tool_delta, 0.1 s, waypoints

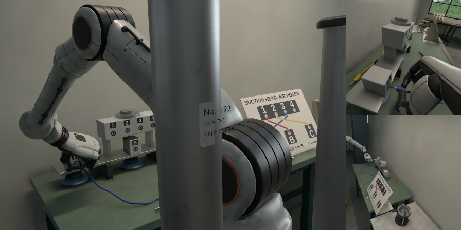R -344 407 1022, -22 91 36, 84 -1 54, 1, tips 26 50 155, 27 79 157, 9 65 88, -14 62 79, -32 60 71. Base. Camera 490, -1 21 98, 100 4 0

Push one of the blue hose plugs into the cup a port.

R501499500500500500499t501514493i501487493m500500500r500500500l501500501 B500500500
